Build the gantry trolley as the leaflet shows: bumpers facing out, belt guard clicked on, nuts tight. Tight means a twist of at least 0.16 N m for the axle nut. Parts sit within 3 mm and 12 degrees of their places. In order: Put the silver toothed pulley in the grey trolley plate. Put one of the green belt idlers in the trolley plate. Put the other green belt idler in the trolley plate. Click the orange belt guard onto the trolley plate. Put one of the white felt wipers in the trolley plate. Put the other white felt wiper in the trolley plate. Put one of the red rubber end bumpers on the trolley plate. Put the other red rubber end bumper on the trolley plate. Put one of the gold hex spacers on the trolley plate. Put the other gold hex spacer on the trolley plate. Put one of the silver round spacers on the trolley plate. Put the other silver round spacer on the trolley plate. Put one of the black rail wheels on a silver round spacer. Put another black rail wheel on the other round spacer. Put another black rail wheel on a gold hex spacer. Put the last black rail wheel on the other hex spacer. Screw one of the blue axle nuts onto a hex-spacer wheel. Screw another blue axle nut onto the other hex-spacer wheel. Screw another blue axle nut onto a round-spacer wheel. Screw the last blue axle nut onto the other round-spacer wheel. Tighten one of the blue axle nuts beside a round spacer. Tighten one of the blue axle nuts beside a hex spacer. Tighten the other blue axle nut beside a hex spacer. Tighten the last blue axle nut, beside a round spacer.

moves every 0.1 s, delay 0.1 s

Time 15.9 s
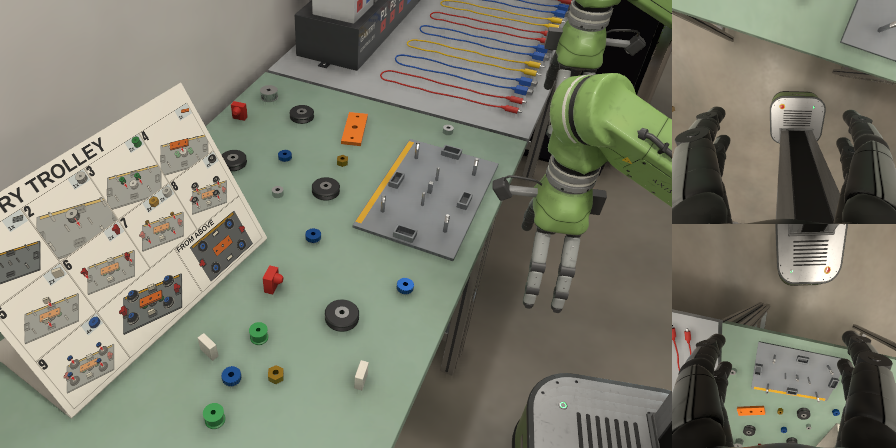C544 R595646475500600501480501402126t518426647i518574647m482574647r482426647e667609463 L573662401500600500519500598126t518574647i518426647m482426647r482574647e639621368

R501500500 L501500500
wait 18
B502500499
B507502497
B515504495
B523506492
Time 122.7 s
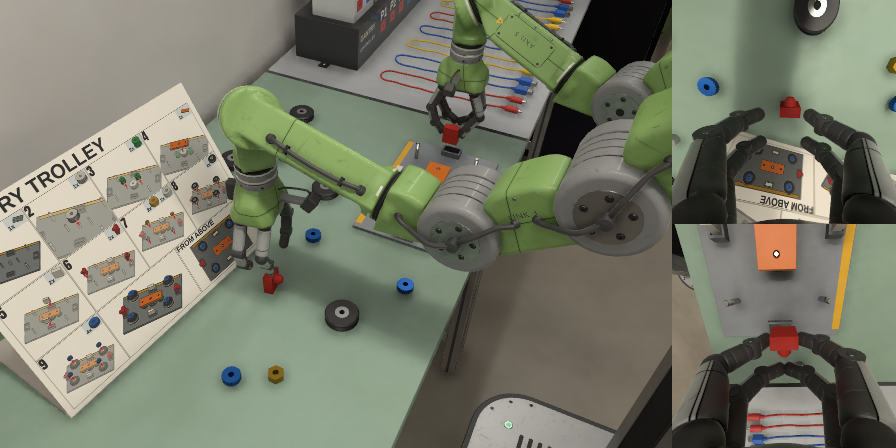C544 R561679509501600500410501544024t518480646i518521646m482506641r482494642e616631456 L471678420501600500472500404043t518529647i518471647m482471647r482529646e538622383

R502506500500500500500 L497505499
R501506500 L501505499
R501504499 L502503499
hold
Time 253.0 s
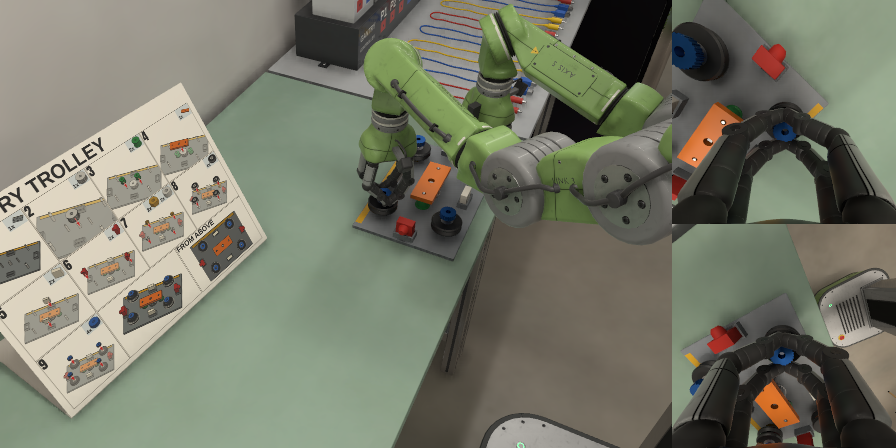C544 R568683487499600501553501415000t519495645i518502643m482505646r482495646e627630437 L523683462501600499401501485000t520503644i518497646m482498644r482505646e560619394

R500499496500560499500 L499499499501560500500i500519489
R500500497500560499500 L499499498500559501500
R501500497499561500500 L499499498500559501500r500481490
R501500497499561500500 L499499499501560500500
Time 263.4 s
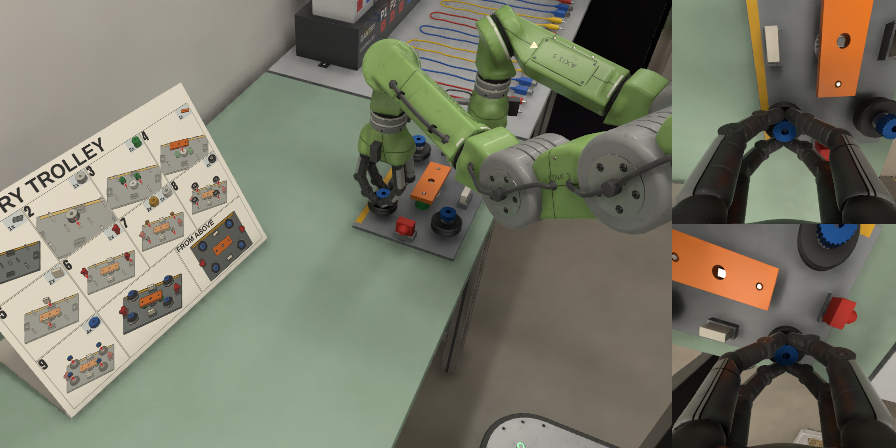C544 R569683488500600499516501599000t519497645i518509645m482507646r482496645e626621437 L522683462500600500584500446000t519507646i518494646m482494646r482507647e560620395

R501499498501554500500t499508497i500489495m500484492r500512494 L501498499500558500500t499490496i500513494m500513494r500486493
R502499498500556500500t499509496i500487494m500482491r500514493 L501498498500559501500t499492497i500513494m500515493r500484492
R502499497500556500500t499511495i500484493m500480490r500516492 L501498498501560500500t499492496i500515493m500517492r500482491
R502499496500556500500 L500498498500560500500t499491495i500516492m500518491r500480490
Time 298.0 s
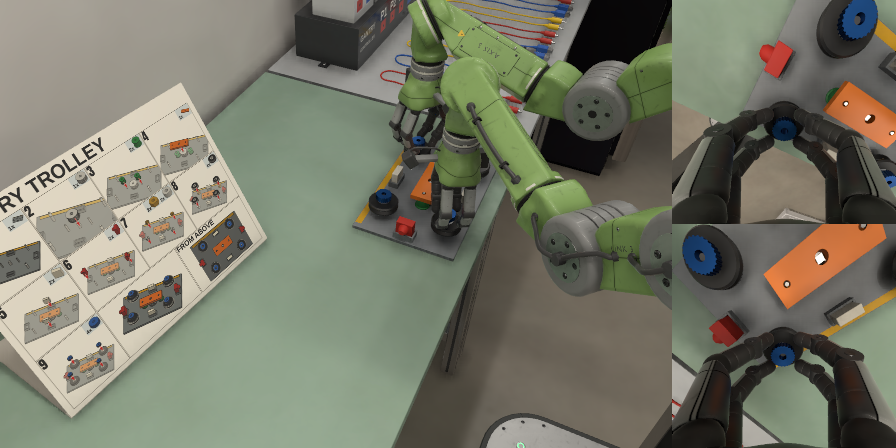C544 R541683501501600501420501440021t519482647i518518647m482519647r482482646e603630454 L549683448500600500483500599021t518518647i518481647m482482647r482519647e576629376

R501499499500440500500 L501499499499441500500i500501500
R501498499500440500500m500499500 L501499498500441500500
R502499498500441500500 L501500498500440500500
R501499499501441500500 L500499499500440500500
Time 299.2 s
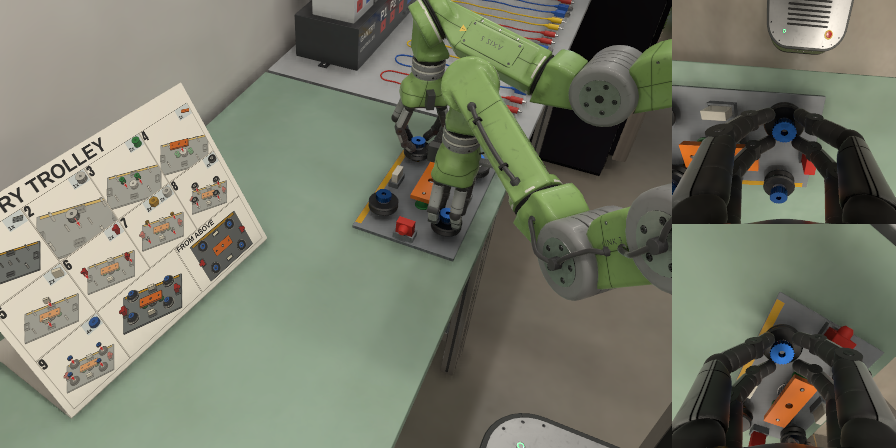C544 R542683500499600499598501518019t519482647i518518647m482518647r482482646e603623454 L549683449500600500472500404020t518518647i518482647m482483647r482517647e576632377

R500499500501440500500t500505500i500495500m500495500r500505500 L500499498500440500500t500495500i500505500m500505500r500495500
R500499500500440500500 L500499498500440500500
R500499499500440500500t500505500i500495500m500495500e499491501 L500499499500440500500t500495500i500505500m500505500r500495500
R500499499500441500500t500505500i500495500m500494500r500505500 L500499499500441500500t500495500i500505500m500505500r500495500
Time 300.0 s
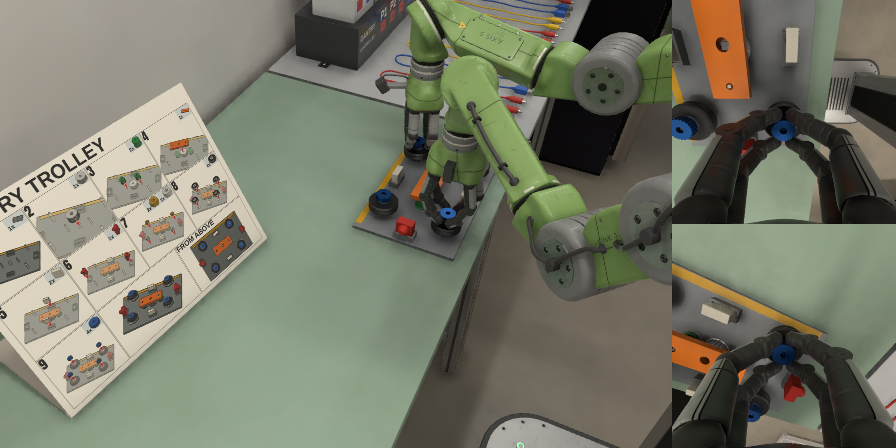C544 R542683501500600500499500600002t519491647i518509647m482509647r482491647e603618454 L549682448500600500590500456002t519509647i518490648m482490647r482509647e576633377

R501499499500502500500t499502499i500497498m500497498r500501499 Lt500493497i500510496m500510496r500490496
R501499498500518500500t500509497i500491495m500489495r500507496 L501500499500518500500t500488495i500517492m500518492r500484492
R501499498500542500500t500514494i500484491m500482492r500514492 L501500499500543500500t500485494i500520489m500521490r500480489
R501499498500556500500t500515493i500480490m500480490r500518491 L501499499501556500500m500519490
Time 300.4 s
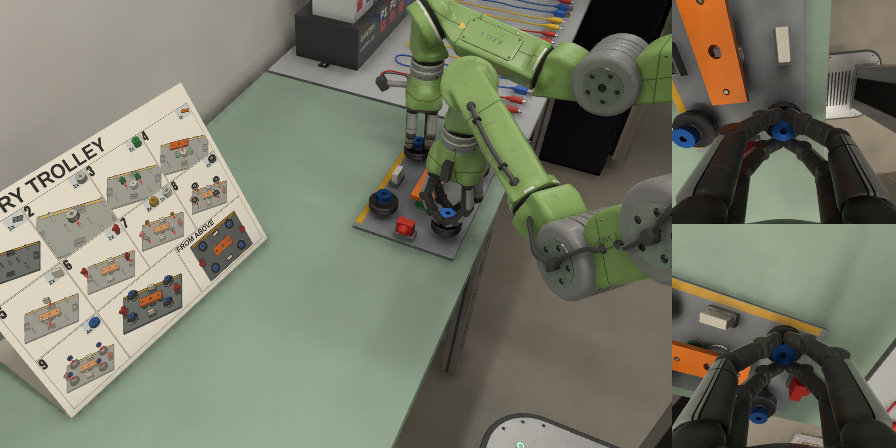C544 R542683501500600499528501596000t519495645i518506646m482504645r482495645e603619454 L549683449500600500572500431000t519502645i518496646m482494646r482506646e576633377

R502498498500560500500 L502499499501559500500i500517491m500519490r500481490
R502497497501560500500m500484492 L502499499500560500500e499501501
R501498497501560500500r500515492 L502499499500560500500
R501498496500561500500 L502499499500560500500t499490495r500480490
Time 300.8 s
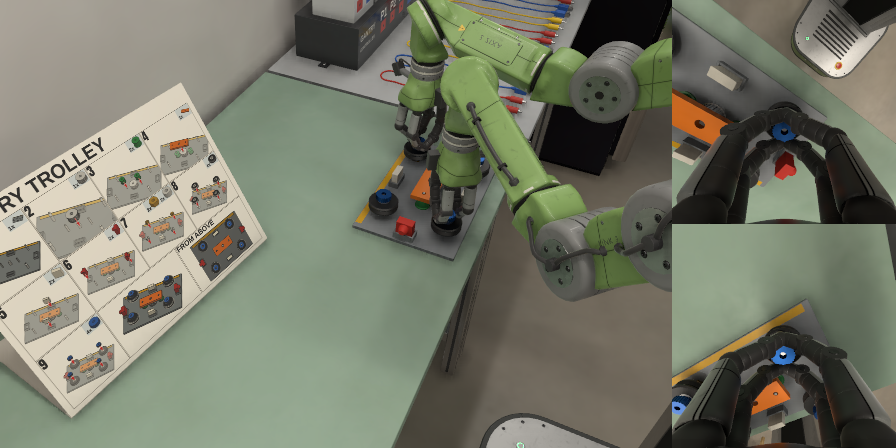C544 R542683501500600500592500538000t520497644i518503645m482502645r482496645e603623454 L549683449500600500492500400000t520502645i518496646m482495646r482506646e576633377

R501498497500561501500r500516492 L502499498500560500500
R501498497500560501500 L501499498500560500500i500518490m500519490
R501498497500560500500 L501499498500560500500
R500498497500560500500i500483491 L501500498500560500500
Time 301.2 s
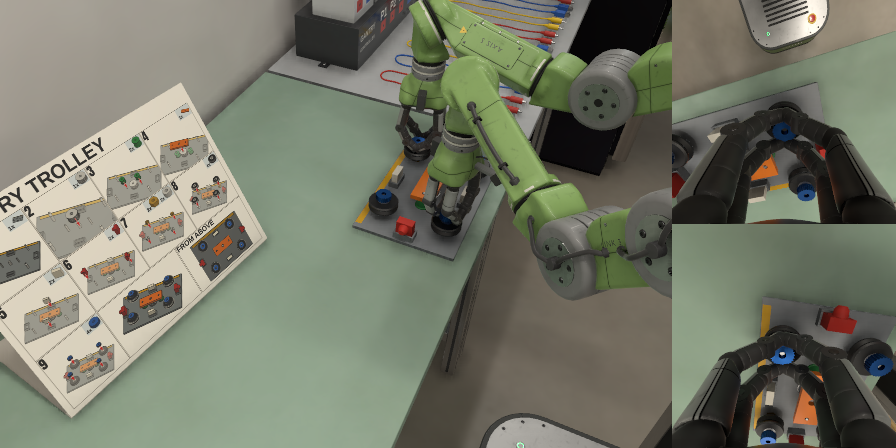C544 R542683500499600500587501451000t520496645i518503645m482501645r482495646e603625454 L549683449500600500417500444000t520502645i518496646m482495646r482506646e576632377

R500498497500560500500 L501500498500560500500
R500498498500560500500t499511495 L501499498500560500500
R500498498500560499500 L501499499500560500500
R500498498500560499500m500485492 L500500498500560500500
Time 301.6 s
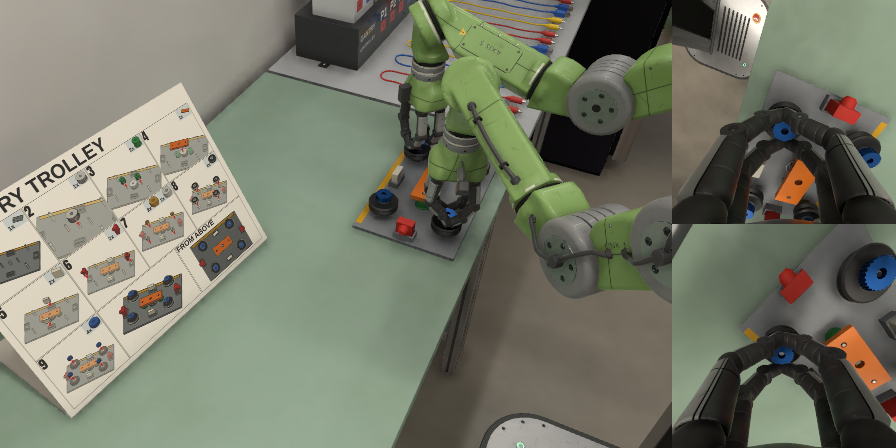C544 R541683500500600500516500401000t520495646i518503645m482501645r482494646e603627454 L550683449500600499405500530000t520501645i518496646m482495646r482506646e576631377

R501498499500560500500r500519490 L500499498501559500500
R501498499500560500500 L501500498500559500500
R502499498500560500500t498512494 L501500499500560500500
R502499498500560500500m500484491 L501499499500560500500
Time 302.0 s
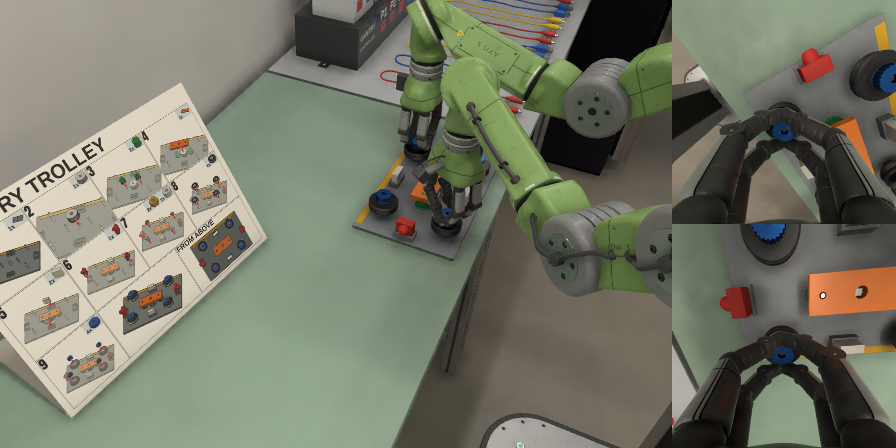C544 R540683501500600501433501426000t520496646i518503646m482501645r482495646e603629454 L549683448500600499464501593000t520501645i518495646m482495646r482506646e576629376

R502499498500560500500i500483490 L501499499500560500500
R502499498500560500500t499512494 L501499499501560500500
R502499498500560500500 L501499499501560500500
R501499497500560500500e499500501 L501499499500560500500e499499501
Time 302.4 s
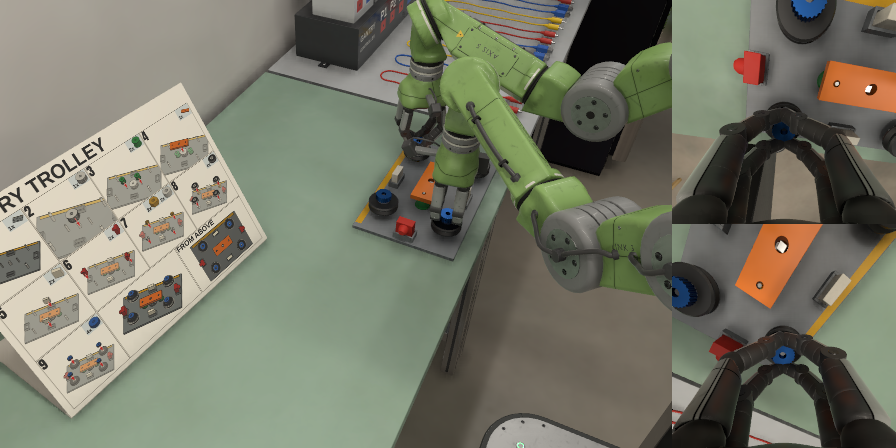C544 R541683502501600500400501495000t520497645i518503646m482502645r482496645e602630454 L549683448500600500540500591000t520500645i518494646m482495646r482506646e576628376

R501499497500560500500 L501500499500560500500
R501499497500560500500 L501500499500560500500
R501499497500558500500 L501499499500558500500
R501499497500524501500t499507496i500486492m500487492r500512493 L501499499500524500500t499495497i500516492m500512494r500485492
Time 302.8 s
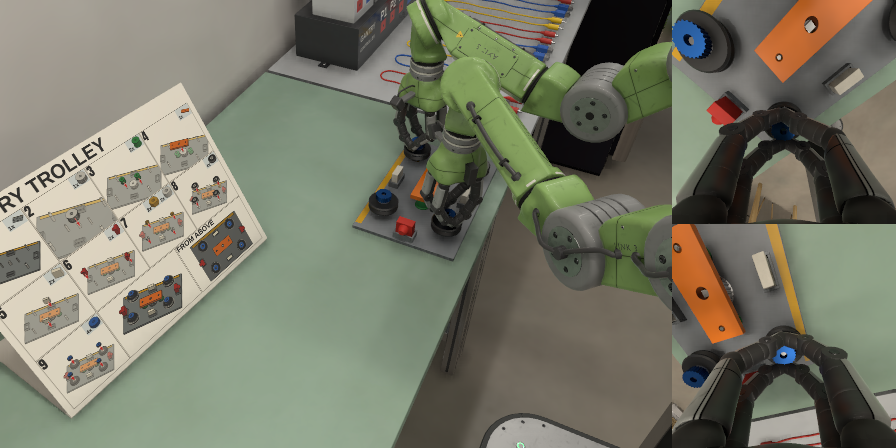C544 R542683502501600500434501575000t520498645i518504646m482503646r482497645e602631455 L549683448499600500597501526000t520500644i518494647m482498645r482504646e576627376

R500499497500476501500t499497499i500498497m500499497r500500498 L501499499501476500500t499506500i500504496m500500499r500498497
R500498497499448500500t499487502i500510501m500512501r500489501 L501499499501448500500t499515502i500492500m500488502r500511500
R500498497499440500500t499484503i500513502m500516503r500486502 L501498499500440500500t499517502i500487501m500485502r500515501
R500498497500439500500t499484503i500514502m500518503r500485503 L500498499500439500500t499515502i500486501m500484502r500516502
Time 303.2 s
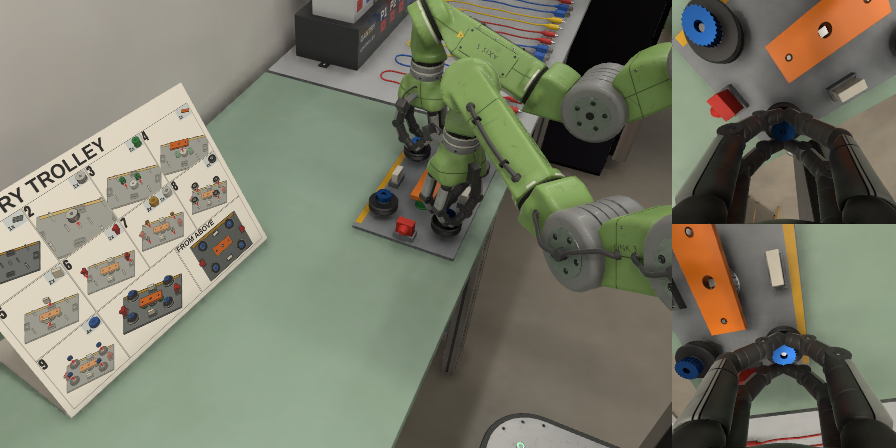C544 R542683502501600500412501548001t519491645i518509645m482506644r482492645e602631455 L549683448500600500582500557001t519509645i518492645m482493645r482507645e576627376

R500499497500438500500t499492501i500510501m500514502 L500500498500439500500t499506501i500489501m500488501
R500499498500439500500t500498500i500503500m500504500r500497500 L500500498500440500500t500501500i500496500m500496500r500503500
R500499499500440500500t500502500i500499500m500499500r500501500 L501499499500440500500t500499500i500501500m500501500r500499500
R501499499500441500500 L501499499500440500500t500499500
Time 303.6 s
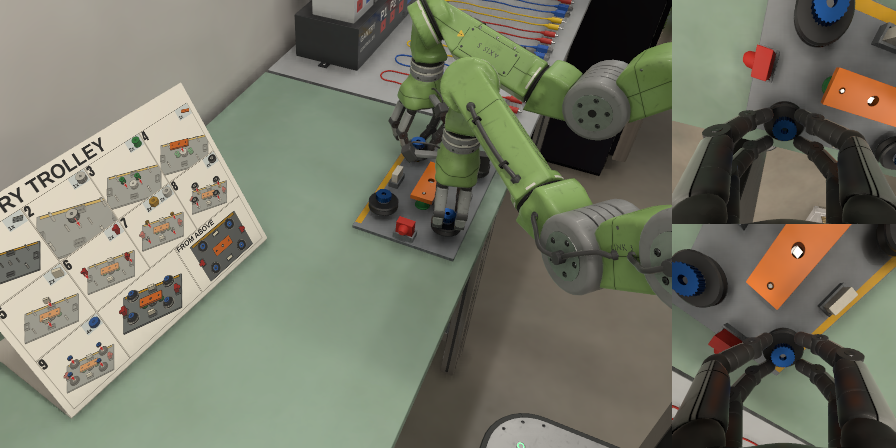C544 R541683501501600500414501449022t519481647i518519647m482520647r482481647e602629454 L549683448500600499494501600022t519518646i518480646m482480647r482519646e576629377

R501498499500441500500t500501500m500497500r500501500 L501499499500441500500i500502500
R501498498500440500500 L501500499500441500500
R501499498500440500500 L501499499500440500500
R501500498500440500500 L501499499500440500500
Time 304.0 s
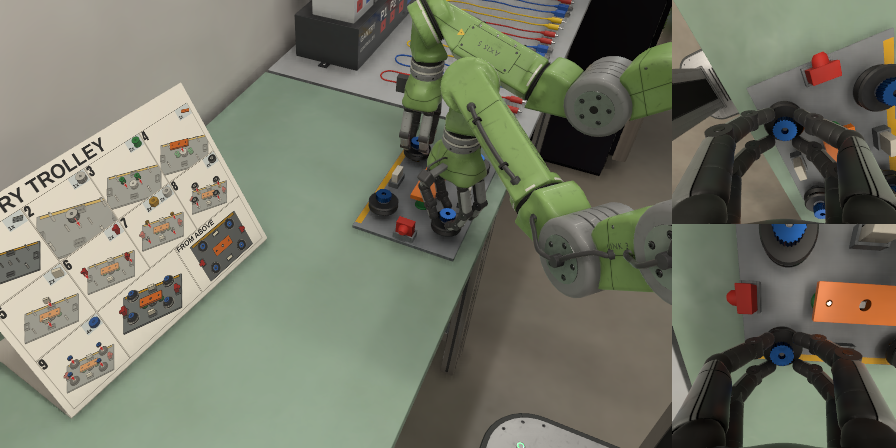C544 R541683501500600500485500401019t519482647i518518647m482517647r482482647e603627454 L550683449500600500418501558020t518518646i518482646m482482646r482518647e576631377

R501499499500440501500 L500500499500440500500
R501499499500440501500 L500500499500441500500
R501499499501441500500 L500499499500440500500
R501499499501441500500 L500499499500440500500
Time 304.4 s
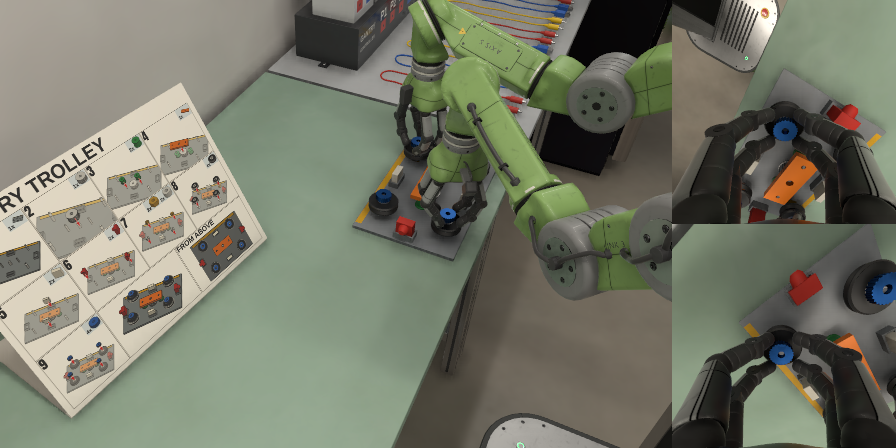C544 R541683500500600500560500420019t519482647i518518647m482517647r482482647e603626454 L550683449501600500401501483020t518518646i518482646m482482646r482518647e576632377

R501499499500440500500 L501499499500440500500
R500499500500440500500 L501500499500441500500
R500499500500440500500 L501500499500441500500
R501499499500441500500 L500499499500440500500
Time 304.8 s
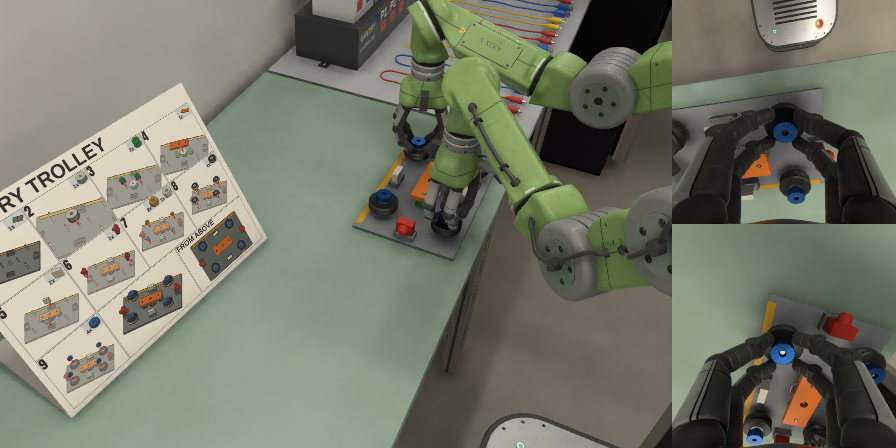C544 R542683500500600500600500508019t519482647i518518647m482517647r482482647e603623454 L550683449500600500461500408020t518518646i518482646m482482646r482518647e576633377

R501499499500441500500t500502500i500498500m500498500r500502500 L500499498500440500500t500499500i500501500m500501500r500499500
R500499499500440500500t500506500i500494500m500494500r500506500 L500499498500441500500t500495500i500505500m500505500r500495500
R500499499500440500500 L500499499500440500500
R500499499500440501500t500506500i500494500m500494500r500506500 L500500499500440500500t500495500i500505500m500505500r500495500
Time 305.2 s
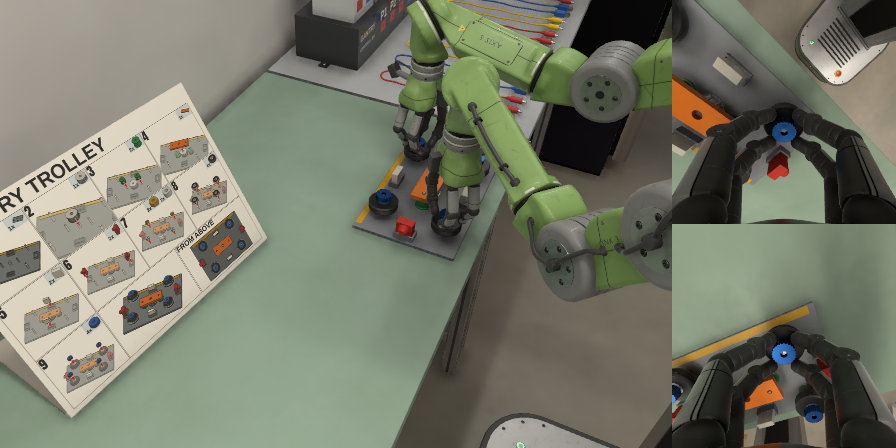C544 R542683501500600499556500583011t519487647i518514647m482513647r482486647e603621454 L549683449500600500548500412013t518514647i518485647m482485647r482515647e576633378

R500499499500441501500t500506500i500494500m500494500r500506500 L500499498501441500500t500495500i500505500m500505500r500495500
R500499499500458500500t500506500i500494500m500494500r500506500e499493501 L500499498501458500500t500495500i500505500m500505500r500495500
R501499498500482500500t500506499i500498499m500494499r500506499 L501499498500482500500t500495500i500505500m500505500r500495500
Rt500505498i500492497m500494497r500507497 Lt500499500i500505500m500501500r500495500
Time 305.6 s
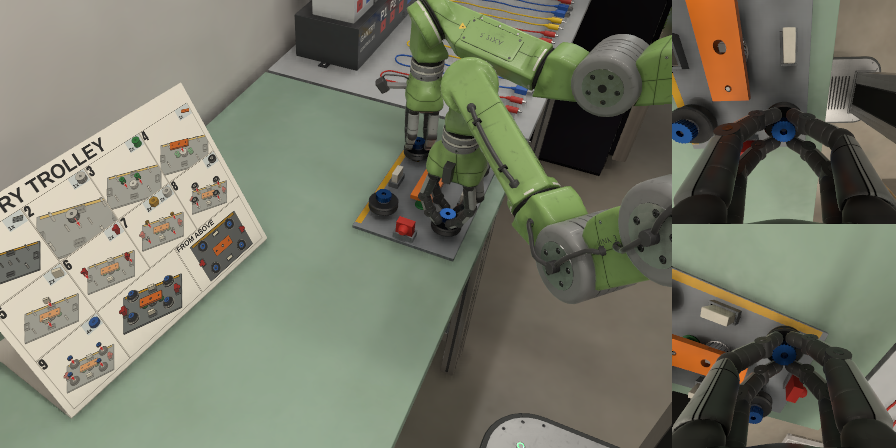C544 R542683501500600499499501600001t519493647i518510648m482508647r482492647e603618454 L549683449500600500590500455003t519509647i518490647m482489647r482510647e576634377

Rt500508496i500486494m500487494r500512494 Lt500501500i500506500r500494500
R500499499t499511495i500482492m500483492r500515493 L500500499500501500500t500495498i500506497m500508497r500494497
Rt499511494i500482491m500482491r500516492 L500499499500517500500t500490496i500513493m500515493r500487493
Rt499509496i500485493m500485493r500514494 L501499498500539500500t500487495i500516491m500518492r500484491
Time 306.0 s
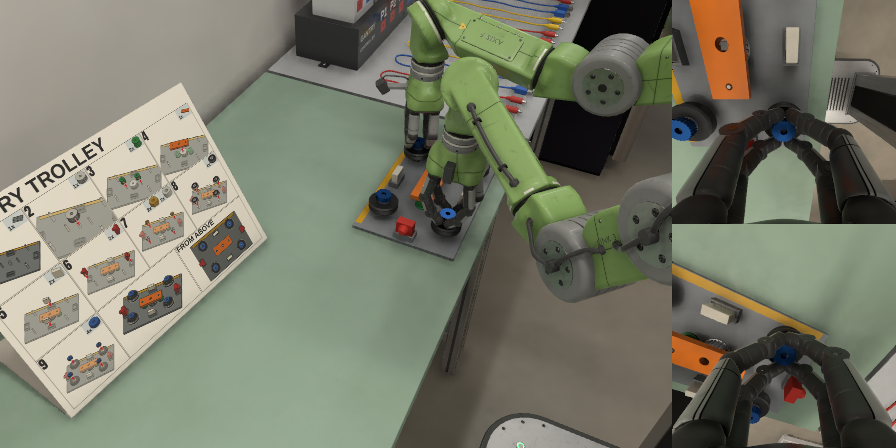C544 R542683501500600499499501600000t519499645i518504645m482503645r482497645e603619454 L549683449500600500585500447000t519507646i518493646m482492646r482506646e576634377

L501499498501552500500i500514493r500486493
Rt499507496i500485492m500487493r500513493 L501498499501556500500t499489495i500516492m500516492r500484492
Rt499506497i500487494m500489495r500512494 L501499499500556500500t499488494i500518490m500518491r500482491
Rt499507496i500485492m500486493r500514493 L501499499500556500500i500519490
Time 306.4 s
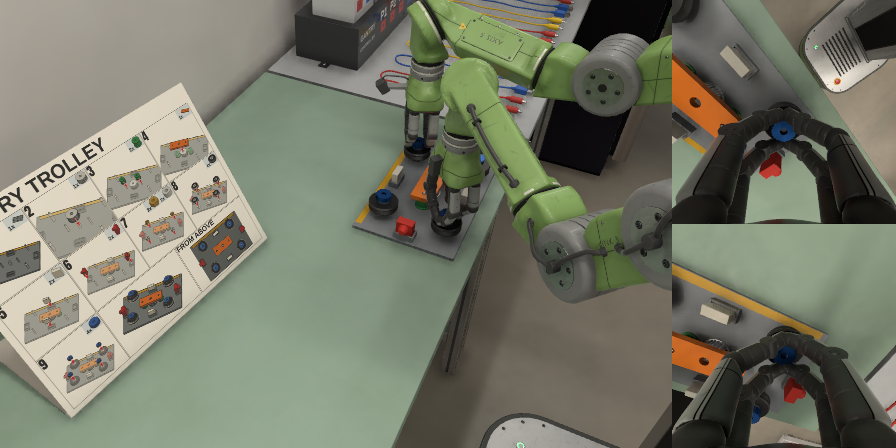C544 R542683501500600499499501600000t519499645i518505646m482502645r482497645e603619454 L549683449500600500531500405000t519504646i518494646m482494646r482506646e576633377

Rt499509496i500483491m500485492r500516492 L501499499500556500500m500518491
Rt499510495i500481490m500483491r500517491 L501499498500556500500
L501499498500556500500m500518491
L501499498500555500500r500481490
